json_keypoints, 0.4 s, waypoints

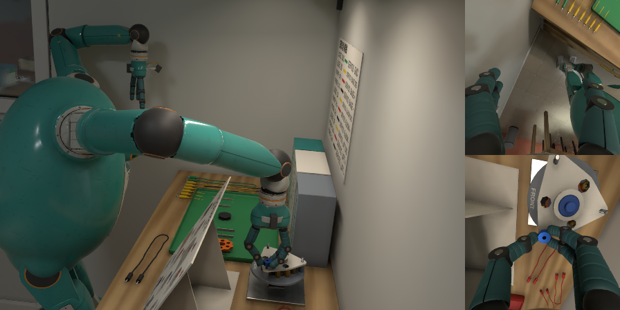R 404 -470 106, 0 0 -100, 97 -25 0, 12, tips 0 -15 145, 12 15 146, -12 14 146. L 253 375 298, 0 0 -100, 0 -100 0, 126, tips 0 75 145, 12 -74 147, -12 -74 147. Base. Camera -59 -1386 691, 35 88 -31, 94 -34 7
{"right": {"points": [403.2, -469.7, 225.8, 388.1, -466.1, 105.7, 419.2, -474.3, 105.9], "thumb": [0.0, -14.7, 145.4], "index": [11.5, 15.2, 146.1], "middle": [-11.5, 14.1, 146.2]}, "left": {"points": [252.5, 375.1, 418.5, 252.8, 302.4, 298.3, 252.8, 448.5, 298.7], "thumb": [0.0, 75.1, 145.4], "index": [11.5, -74.0, 146.6], "middle": [-11.5, -74.0, 146.6]}, "base": [0.0, 0.0, 0.000]}

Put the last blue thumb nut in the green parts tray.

{"right": {"points": [405.7, -465.6, 241.8, 396.8, -463.2, 121.8, 416.0, -468.8, 121.9], "thumb": [0.0, -5.7, 141.5], "index": [11.5, 7.5, 143.5], "middle": [-11.5, 7.4, 143.6]}, "left": {"points": [252.3, 375.3, 418.6, 252.6, 302.6, 298.4, 252.6, 448.7, 298.8]}, "base": [-0.2, 0.1, 0.000]}
